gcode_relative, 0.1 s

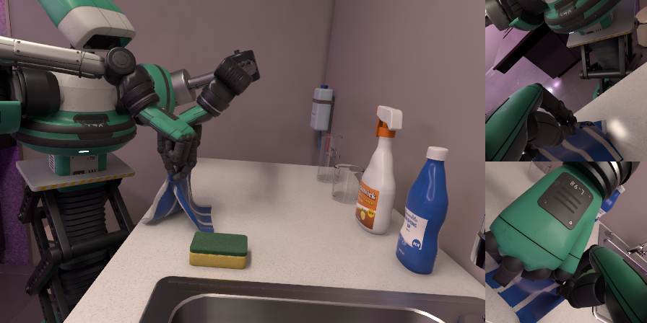R 483 20 114, 0 0 -100, 73 68 0, 0, tips 16 40 125, 24 50 126, 6 50 125, -10 43 56, -22 42 51. L 413 82 114, 0 0 -100, 73 68 0, 0, tips 14 -38 125, 23 -50 125, 6 -50 125, -10 -43 56, -22 -42 51. Camera 1009 -329 304, -68 69 -24, 70 71 7

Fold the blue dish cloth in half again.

T1 G91 G1 X-11.0 Y-10.1 Z10.7
T2 G91 G1 X-11.4 Y-10.7 Z10.5
